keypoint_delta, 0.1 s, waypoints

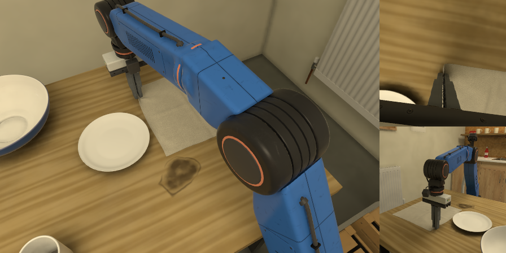R -181 634 611, 0 100 0, 88 0 47, 3. Camera 647, -1 80 60, 100 2 0

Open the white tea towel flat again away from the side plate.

R502502502504500502496500498
